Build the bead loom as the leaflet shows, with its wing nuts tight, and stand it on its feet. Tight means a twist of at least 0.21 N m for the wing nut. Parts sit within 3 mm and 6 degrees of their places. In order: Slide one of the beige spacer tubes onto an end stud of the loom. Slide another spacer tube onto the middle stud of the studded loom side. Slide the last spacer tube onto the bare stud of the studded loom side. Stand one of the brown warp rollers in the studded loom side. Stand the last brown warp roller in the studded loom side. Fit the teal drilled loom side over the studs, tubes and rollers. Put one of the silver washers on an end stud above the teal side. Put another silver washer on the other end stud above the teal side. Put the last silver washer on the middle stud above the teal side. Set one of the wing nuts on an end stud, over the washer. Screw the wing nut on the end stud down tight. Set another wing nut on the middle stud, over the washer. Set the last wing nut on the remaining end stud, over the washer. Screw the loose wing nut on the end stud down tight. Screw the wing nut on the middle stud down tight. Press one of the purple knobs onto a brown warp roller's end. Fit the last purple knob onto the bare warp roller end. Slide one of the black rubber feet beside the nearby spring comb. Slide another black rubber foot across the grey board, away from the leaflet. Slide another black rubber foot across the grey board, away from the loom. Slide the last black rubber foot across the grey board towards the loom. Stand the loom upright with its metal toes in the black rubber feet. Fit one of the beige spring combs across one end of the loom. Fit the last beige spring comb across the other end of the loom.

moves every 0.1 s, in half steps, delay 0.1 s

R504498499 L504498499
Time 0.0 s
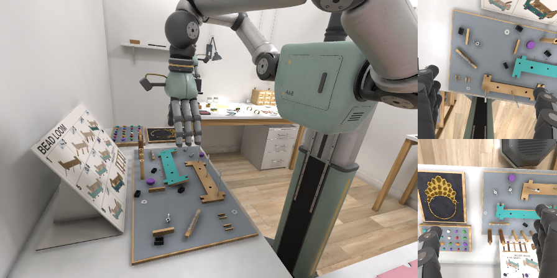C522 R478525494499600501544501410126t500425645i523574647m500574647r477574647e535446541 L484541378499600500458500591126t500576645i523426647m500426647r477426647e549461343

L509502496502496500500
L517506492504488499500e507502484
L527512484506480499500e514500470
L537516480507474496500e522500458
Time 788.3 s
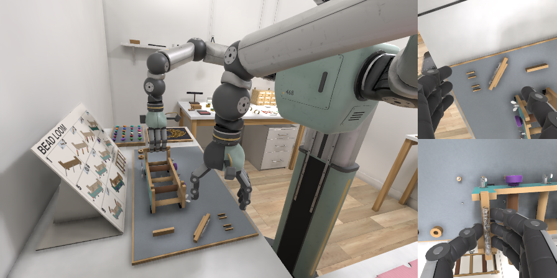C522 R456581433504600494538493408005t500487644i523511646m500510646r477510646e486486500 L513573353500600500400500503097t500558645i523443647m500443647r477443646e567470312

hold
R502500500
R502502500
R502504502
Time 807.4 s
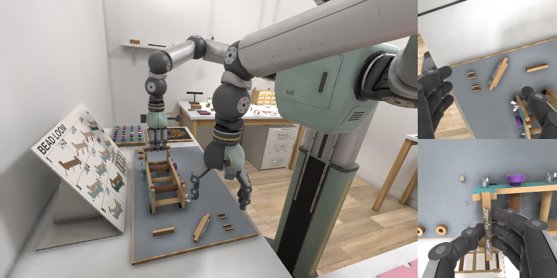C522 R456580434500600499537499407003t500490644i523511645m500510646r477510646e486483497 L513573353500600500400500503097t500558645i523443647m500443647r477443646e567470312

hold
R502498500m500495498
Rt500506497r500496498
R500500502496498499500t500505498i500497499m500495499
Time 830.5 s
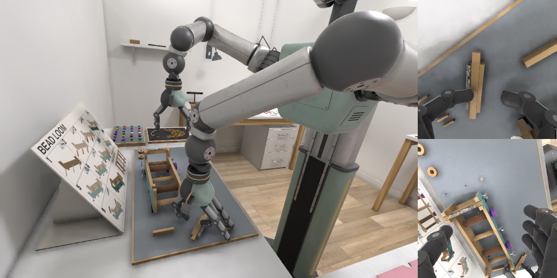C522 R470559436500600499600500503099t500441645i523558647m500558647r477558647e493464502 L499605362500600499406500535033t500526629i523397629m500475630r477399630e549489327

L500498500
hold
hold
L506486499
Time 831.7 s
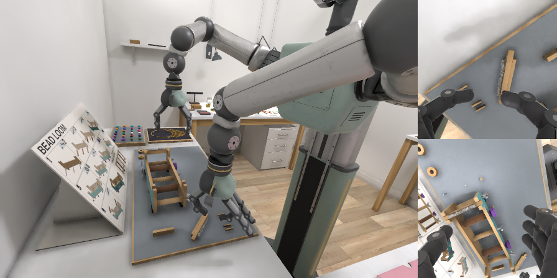C522 R471559436500600499600500503099t500441645i523558647m500558647r477558647e493464503 L512595358499600500406499535033t500526629i523397629m500475630r477399630e558482316

hold
hold
Lt500506506i500504504m500495506r500502502
Lt500519515i500513510m500479515r500509507
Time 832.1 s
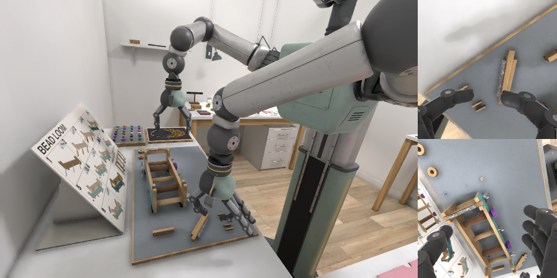C522 R470559436500600499600500503099t500441645i523558647m500558647r477558647e493464502 L512595358499600499406500535033t500526629i523397629m500475631r477399630e559482316

Lt500536517i500521514m500462516r500517512
Lt500540510i500520512m500458509r500523513
Lt500529504i500518509m500472502r500519510
Lt500516499
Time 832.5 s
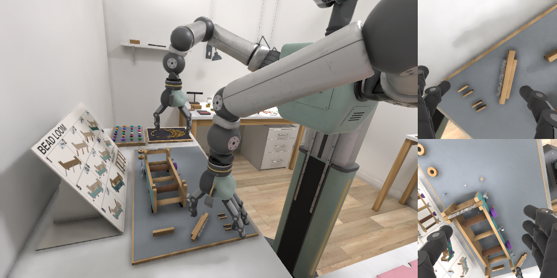C522 R470559436500600499600500503099t500441645i523558647m500558647r477558647e493464502 L512595358499600499406500535111t500562647i523418643m500434648r477418643e559482316

Lt500510498i500506503m500496499r500505502
hold
L506498499t500504499
L527502492
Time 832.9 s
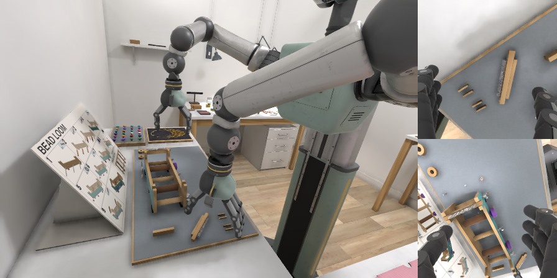C522 R470559436500600499600500503099t500441645i523558647m500558647r477558647e493464502 L512595358499600499406500535126t500575645i523426647m500426646r477426647e559482316

L548508483
L546514484
L530518489
L512518497
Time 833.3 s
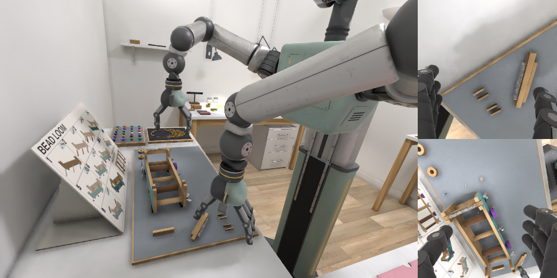C522 R470559436500600499600500503099t500441645i523558647m500558647r477558647e493464503 L520598355499600499406499535126t500576645i523426647m500426646r477426647e563483312

L500516502
L496508501
hold
hold
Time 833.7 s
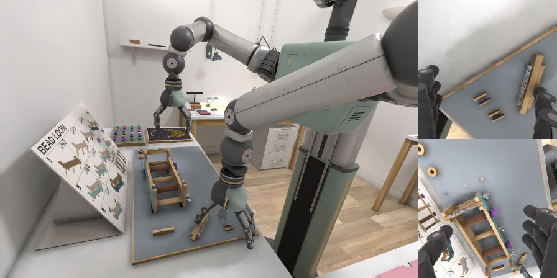C522 R470559436500600499600500503099t500441645i523558647m500558647r477558647e493464502 L520601355500600499406500535126t500576645i523426647m500426646r477426647e562485311

hold
R502498500 L502502502
L501508504
L501510504
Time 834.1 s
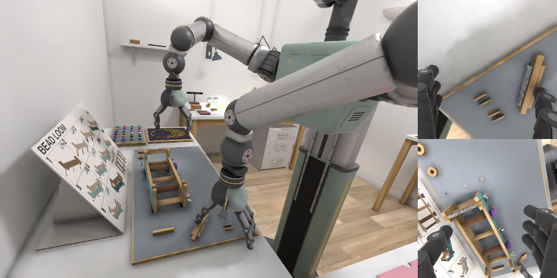C522 R470559436500600499600500503099t500441645i523558647m500558647r477558647e493464502 L520602355499600499406500535126t500576645i523426647m500426646r477426647e562486312

L500508502
L498504500
L495504503e490500510
L491504504e487500513
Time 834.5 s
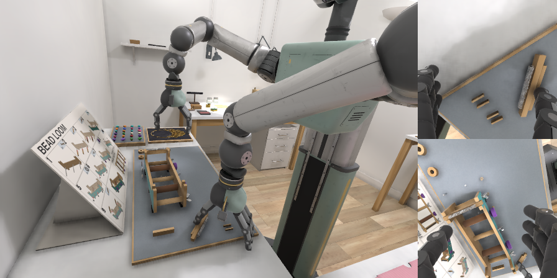C522 R470559436500600499600500503099t500441645i523558647m500558647r477558647e493464502 L519603356499600500406499535126t500577645i523426647m500426646r477426647e562486312

L491504504
L493508504t500498501
L493508504t500497501
L489506505
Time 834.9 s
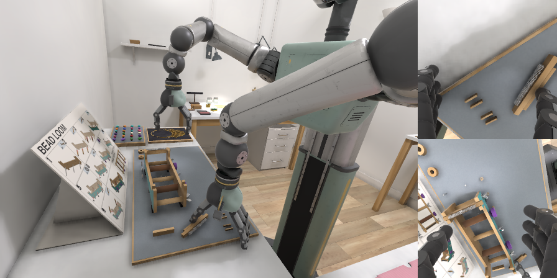C522 R470559436500600499600500503099t500441645i523558647m500558647r477558647e492464502 L516603357498600500406498535126t500578644i523426647m500426646r477426647e560486314

L483504506t500495502
L484498503
L488488503t500498501
Lt500501500
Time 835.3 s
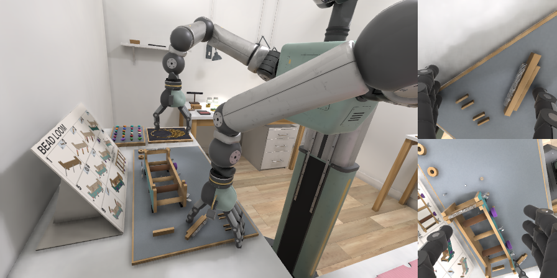C522 R470560436500600499600500503099t500441645i523558647m500558647r477558647e493465502 L513603358499600500406499535126t500574645i523426647m500426646r477426647e558486316

hold
hold
L502498500
hold
Li500495498r500495498
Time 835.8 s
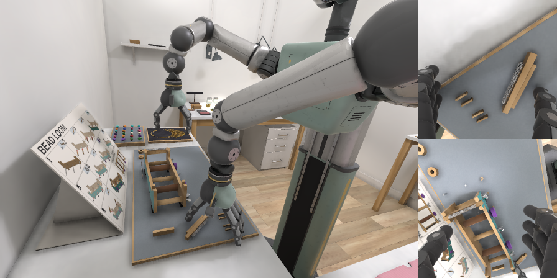C522 R470559436500600499600500503099t500441645i523558647m500558647r477558647e493464502 L513602358499600500406500535126t500576645i523426647m500426646r477426647e557486316

Li500486493r500486493
Li500481490r500480489
Lr500481488
Li500484488r500487491
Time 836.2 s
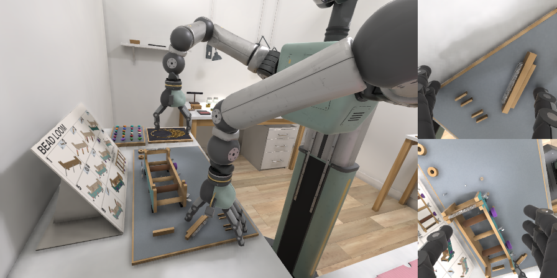C522 R470559436500600499600500503099t500441645i523558647m500558647r477558647e493464502 L513602358499600499406500535126t500576645i523411639m500426646r477411639e557486316

Li500489491r500490492
Li500494495
Li500496497
Lt500498500m500502500r500498498
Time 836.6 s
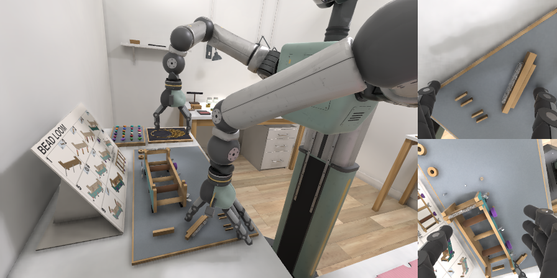C522 R470559436500600499600500503099t500441645i523558647m500558647r477558647e493464502 L513602358499600499406500535126t500576645i523399631m500426646r477400631e557486316

L498498500500502500500t500495500m500506500
L494498501500504500500t500492499m500509500
L492498502500506500500t500490499m500510500
L492496502500506500500t500490499m500510500
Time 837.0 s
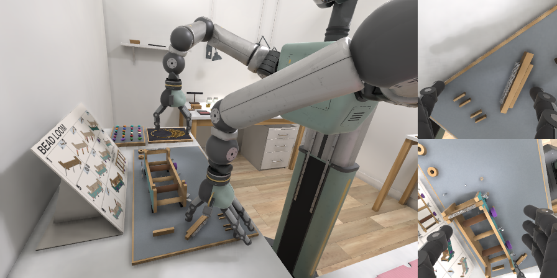C522 R470559436500600499600500503099t500441645i523558647m500558647r477558647e493464502 L512602358500600499407500536118t500569645i523399631m500434647r477398629e557486317

L493496504500506500500t500491500m500510500
L491496504500506500500t500493500m500511500
L490496502500506500500t500494500m500512500
L492498502500506502500t500494500m500512500
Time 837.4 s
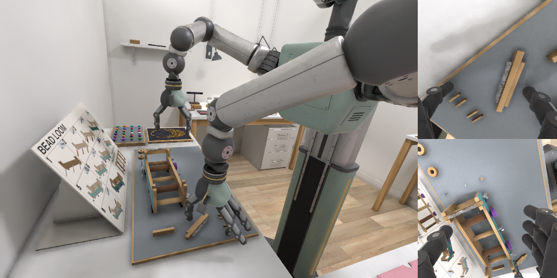C522 R470559436500600499600500503099t500441645i523558647m500558647r477558647e493464502 L509601359500600499409500541093t500559645i523399631m500448647r477398629e555486319

L495498503500506502500t500493500m500512495
L495498503500506500500t500492500m500511490
L492496502500504500500t500491500m500511487
L492498502500504500500t500491498m500510489
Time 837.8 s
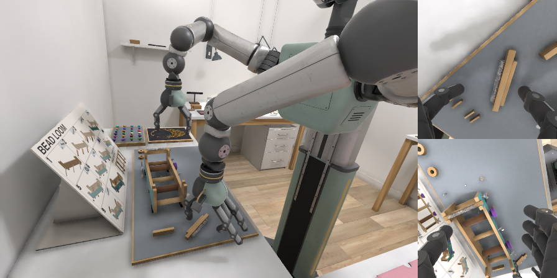C522 R470559436500600499600500503099t500441645i523558647m500558647r477558647e493464502 L507601359500600500411500545069t500551645i523399631m500464638r477398629e554485320

L492498502500506500500t500491494m500510493
L492498502500506500500t500491491m500510497
L492498502500506500500t500491489m500506499
L495500503500506500500t500490488m500504499
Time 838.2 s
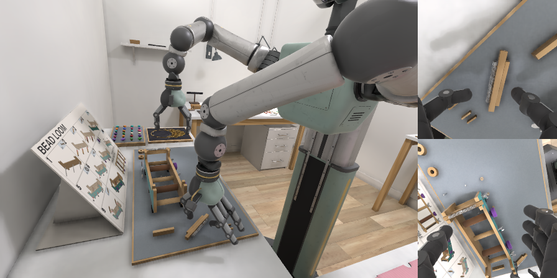C522 R470559436500600499600500503099t500441645i523558647m500558647r477558647e493464502 L505601360500600500412500548049t500541639i523399631m500474631r477398629e553485321

L493500504500506500500t500490492
L492498502500506502500t500491496m500501500
L492498502500504502500t500493499
L492500502500504500500t500505503m500502499
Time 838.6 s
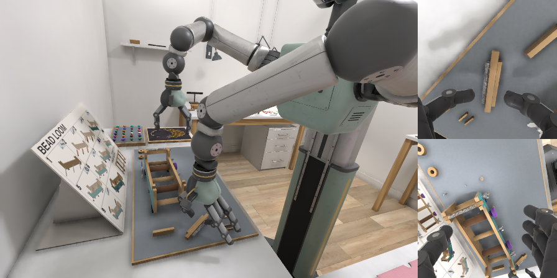C522 R470559436500600499600500503099t500441645i523558647m500558647r477558647e493464502 L503601360499600500415500552034t500528629i523399631m500477631r477398629e552485323

L497508503500504500500t500496500i500498498m500501500
L500514502
L502516500m500499500
L502514500t500497499
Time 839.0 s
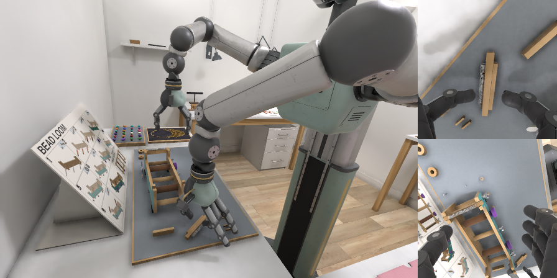C522 R470559436500600499600500503099t500441645i523558647m500558647r477558647e493464502 L502604361499600500416500554031t500526629i523399631m500478630r477398629e551487324

L504514499
L504512499
L504508499
hold
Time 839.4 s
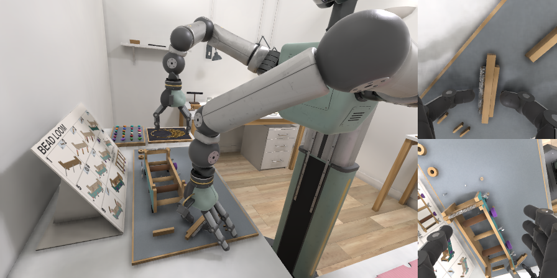C522 R470559436500600499600500503099t500441645i523558647m500558647r477558647e493464502 L502607361499600500416500554030t500525629i523399631m500477630r477398629e550489325

hold
L502498500
Lt500499500i500498498m500501500
L502500500t500496500m500505500
hold
Lt500496500m500505500
Lt500497500m500505500
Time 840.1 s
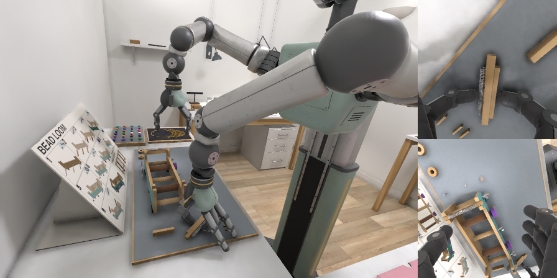C522 R470559436500600499600500503099t500441645i523558647m500558647r477558647e493464502 L502607361499600500416500554024t500522629i523400631m500481630r477398629e550489325

Lt500497500
Lt500497500m500505501
Lt500499499m500500501
L502500500i500498498m500503499r500500501
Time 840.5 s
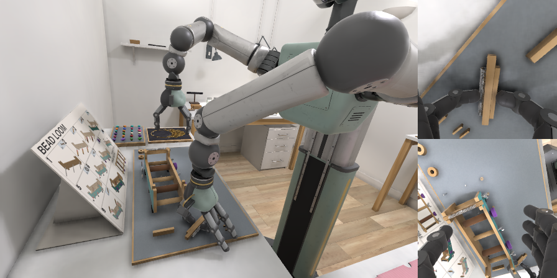C522 R470559436500600499600500503099t500441645i523558647m500558647r477558647e493464502 L502607361499600500416500554018t500520629i523400631m500484631r477398629e550489325

Lt500499498i500502501m500505496r500503503
Li500504504r500506505
Lt500497499i500505504m500506497r500506505
Li500504503r500506505
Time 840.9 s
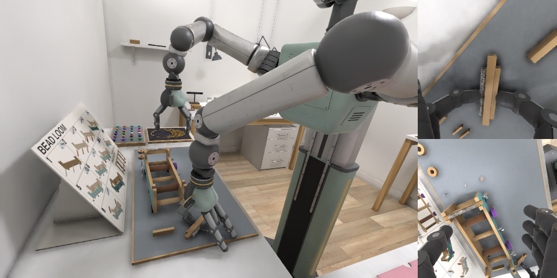C522 R470559436500600499600500503099t500441645i523558647m500558647r477558647e493464502 L502607361499600500416500554017t500520628i523404635m500485630r477400631e550490325

Lr500506505
Li500504503r500507505
Lr500507504
hold
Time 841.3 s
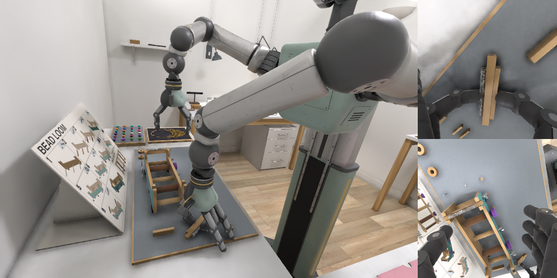C522 R470559436500600499600500503099t500441645i523558647m500558647r477558647e493464502 L502607361499600500416500554017t500519628i523408638m500485630r477407637e550489325

Li500501500r500507504
L502494500
L502488500
L502484500t500497499i500504502m500504499r500506504
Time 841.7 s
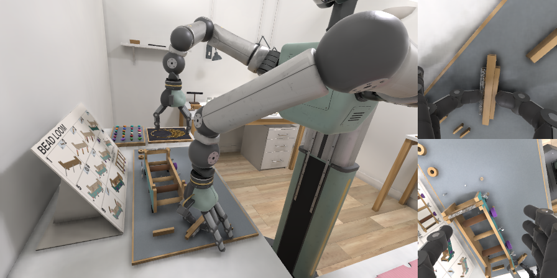C522 R470559436500600499600500503099t500441645i523558647m500558647r477558647e493464502 L502606361500600500416500554012t500518628i523410639m500488629r477412639e551489325

L502482500i500506503r500505503
L502486500t500498500i500506504m500502500
Lt500498501i500484489m500500502r500482487
Lt500496501m500502502
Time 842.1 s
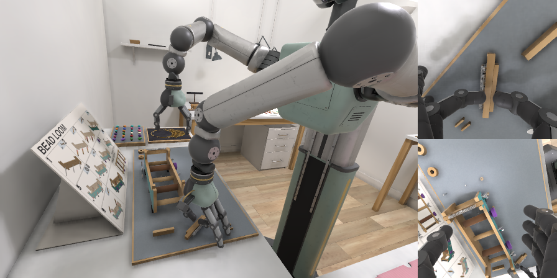C522 R470559436500600499600500503099t500441645i523558647m500558647r477558647e493464502 L502604361499600500416500554007t500516628i523415642m500491628r477416642e551487324

Lt500495501m500502502
Lt500495501m500504501
Lt500499500m500499500
Lt500505500m500493500
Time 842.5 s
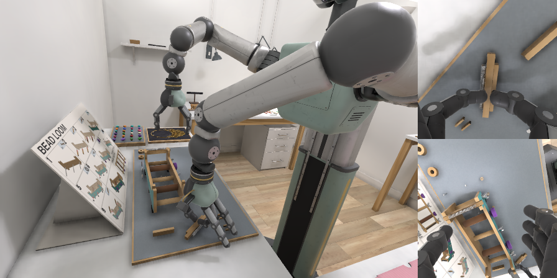C522 R470559436500600499600500503099t500441645i523558647m500558647r477558647e493464502 L502604361499600500416500554000t500511629i523398630m500493631r477398629e551487324

Lt500509500m500489500
Lt500511501m500487501
Lt500509500m500490500
Lt500506500
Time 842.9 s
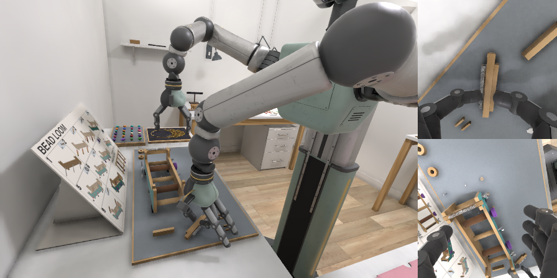C522 R470559436500600499600500503099t500441645i523558647m500558647r477558647e493464502 L502604361499600500416500554020t500519629i523398629m500482631r477398629e551487324

hold
hold
hold
L502500500500500502500
L502500500503498503500
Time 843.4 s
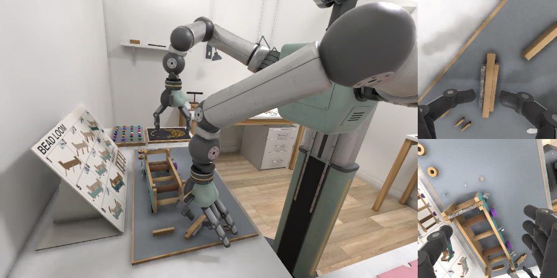C522 R470559436500600499600500503099t500441645i523558647m500558647r477558647e493464502 L502604361499600500416500554028t500524629i523398629m500478630r477398629e551487324

L504506501503498503500
L502512502
L502516500
L500514498
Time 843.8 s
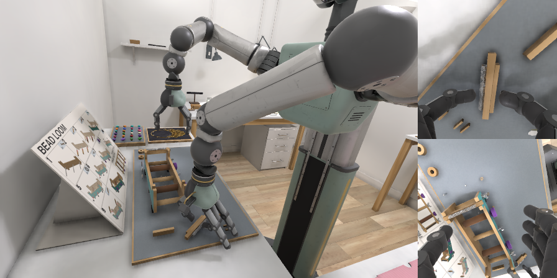C522 R470559436500600499600500503099t500441645i523558647m500558647r477558647e493464502 L502606361498600501415497553028t500524629i523398629m500478630r477398629e552489323

L502510500
hold
hold
hold
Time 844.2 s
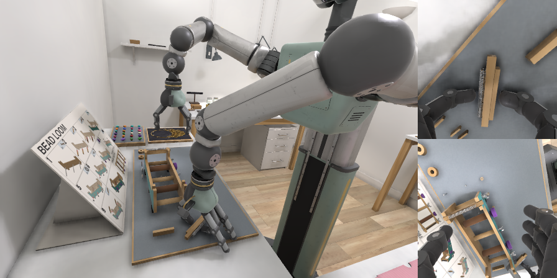C522 R470559436500600499600500503099t500441645i523558647m500558647r477558647e493464502 L502608361497600501415497553028t500524629i523398629m500478630r477398629e551490323

Lt500497500
Lt500494500m500504500
Lt500494500m500505500
hold
Lt500497500m500505500
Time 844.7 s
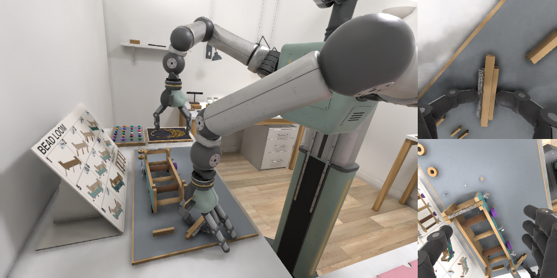C522 R470559436500600499600500503099t500441645i523558647m500558647r477558647e493464502 L502608361497600501415497553020t500519629i523398629m500481631r477398629e551490323

Lt500502499m500501499
Lt500500498i500503502m500504498r500503503
Lt500499498i500506505m500504497r500506505
Lt500497498i500506505m500505498
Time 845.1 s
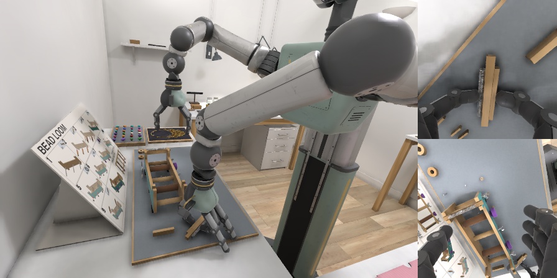C522 R470559436500600499600500503099t500441645i523558647m500558647r477558647e493464502 L502608361497600501415497553019t500519628i523400632m500483630r477400631e551490323

Lt500497499i500506505m500504499r500506505
Li500506505r500506505
Li500507505r500506505
Lm500505498r500506505
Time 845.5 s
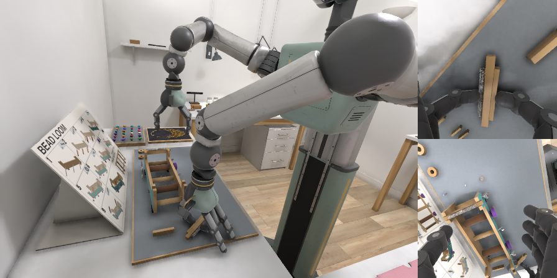C522 R470559436500600499600500503099t500441645i523558647m500558647r477558647e493464502 L502608361498600501415498553018t500519628i523407637m500483630r477402633e551490323

Li500503502r500506505
L502502500i500503502
L502504500
hold
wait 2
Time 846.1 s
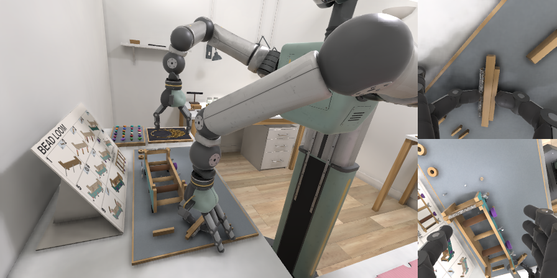C522 R470559436500600499600500503099t500441645i523558647m500558647r477558647e493464502 L502608361498600501415498553017t500519628i523413641m500484630r477403634e551490324

L502500500
L502498500
L502494500
L502492500
L502492500
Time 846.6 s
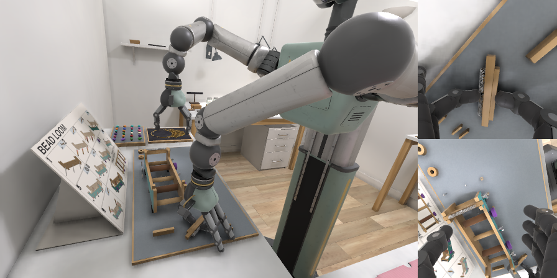C522 R470559436500600499600500503099t500441645i523558647m500558647r477558647e493464502 L502607361498600501415498553017t500519628i523413641m500484630r477405636e551490323

L502492500
L502492500e498492502
L502490500
hold
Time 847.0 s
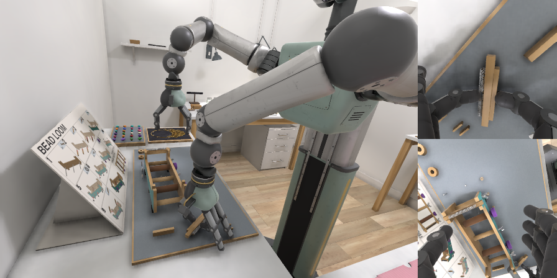C522 R470559436500600499600500503099t500441645i523558647m500558647r477558647e492464502 L502605361497600501415497553017t500518628i523413641m500484630r477408638e551488323

hold
hold
L502478500
L502458500
L502448502
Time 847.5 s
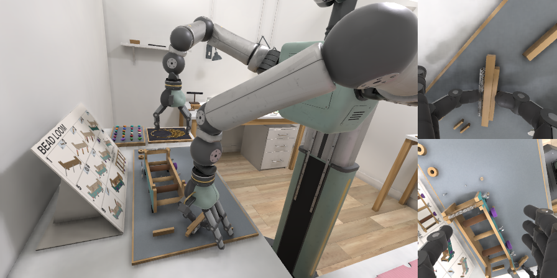C522 R470559436500600499600500503099t500441645i523558647m500558647r477558647e492464502 L502604361498600501415497553017t500518628i523413641m500484630r477408638e552487323

L502446502
L500454500505494495500t500498500m500506497r500501501
L496462499510488490500
L495470495511484485500
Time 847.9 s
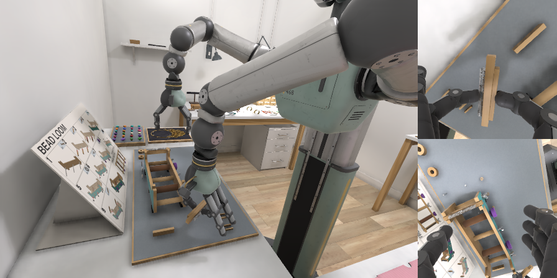C522 R470559436500600499600500503099t500441645i523558647m500558647r477558647e492464502 L501592361500600503414498550017t500519628i523413641m500484630r477408638e554480322

L493474495513482485500
L493474497515482484500
L493474497515482482500
L495476495515482482500
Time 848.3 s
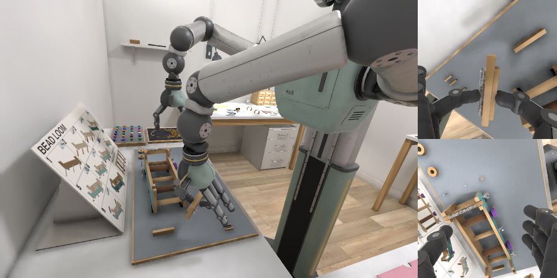C522 R470559436500600499600500503099t500441645i523558647m500558647r477558647e492464502 L500586361510599514408504539017t500519629i523413641m500484630r477410639e554480322

L493478495515480482500
L495478495515480482500
L495478497513482485500
L497478497513482485500
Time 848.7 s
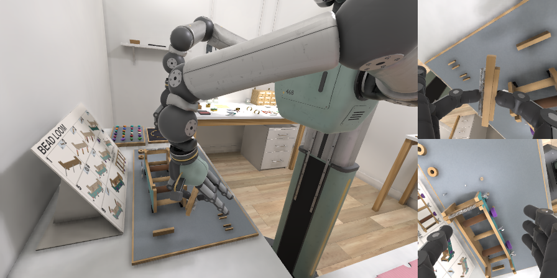C522 R470559436500600499600500503099t500441645i523558647m500558647r477558647e492464502 L498582360519595525404512527017t500519629i523413641m500484630r477410639e552482324

L497478495515480482500
L495476495515480482500
L495476495515482482500
L495480497515482484500
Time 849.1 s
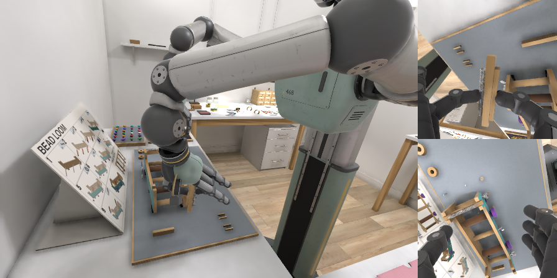C522 R470559436500600499600500503099t500441645i523558647m500558647r477558647e492464502 L497577360526589538404522515017t500519629i523413641m500484630r477410639e550483327

L496484499513482485500e482508531
L498490498513482483500e480508531
L498492498515480482500e480516531
L496496499515480484500
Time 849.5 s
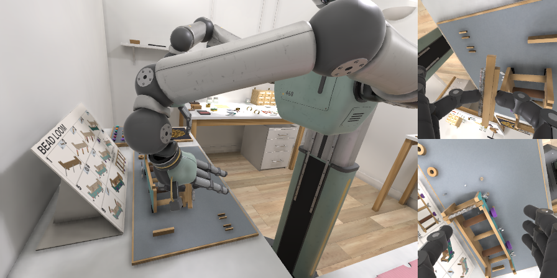C522 R470560436500600499600500503099t500441645i523558647m500558647r477558647e493465503 L495573359531581551406533504017t500519629i523413641m500484630r477410639e546485332

L498500498515482484500
L500498498515482484500
L500496500513480485500
L500496500513480483500
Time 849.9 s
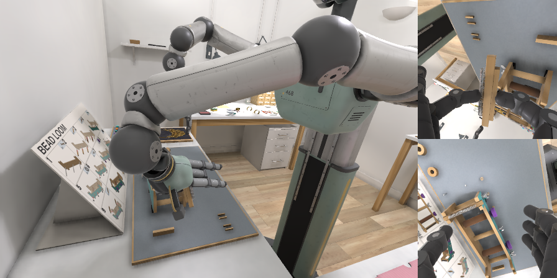C522 R470559436500600499600500503099t500441645i523558647m500558647r477558647e493464502 L494573360532570564411544495017t500519629i523413641m500484630r477410639e544490336

L500498500515480482500e500530498
L498498500515482484500e506528489
L500498498515482484500e507530484
L500498498515480484500e507532486
